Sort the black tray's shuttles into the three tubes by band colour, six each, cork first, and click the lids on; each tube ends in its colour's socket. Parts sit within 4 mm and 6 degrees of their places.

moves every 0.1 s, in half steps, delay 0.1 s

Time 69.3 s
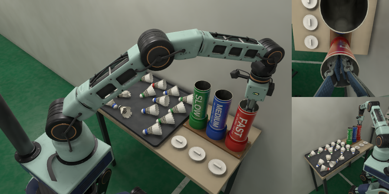C540 R589662404500600500541500591001e504577391

hold
hold
R498498500
R496496502
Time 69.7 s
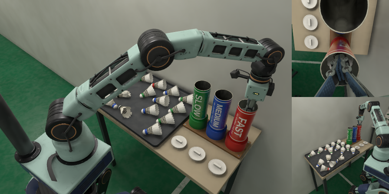C540 R589662404500600500541500591000e503577391

R494494503
R494494503
R496494502
R502502500
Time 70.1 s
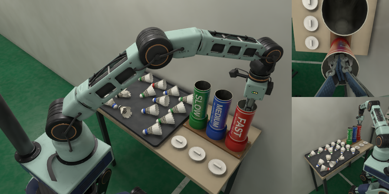C540 R588660405500600500541500591000e502575391

hold
hold
hold
hold
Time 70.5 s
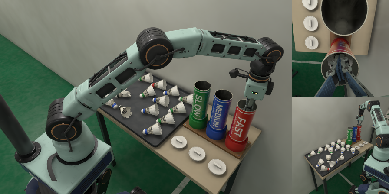C540 R588661405500600500541500591000e503576391

R498498500
R496496500
R496492502
R496490504
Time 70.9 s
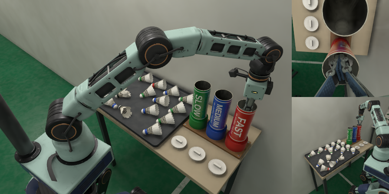C540 R588660405500600500541500591000e502575391

R496486504
R496482502
R496476502
R496470502
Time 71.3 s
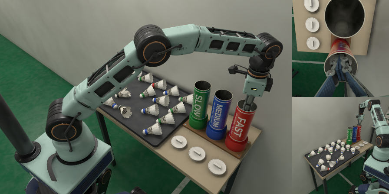C540 R587656405500600500541500591000e501573391

R498466502
R500464500
R500462500
R500462500
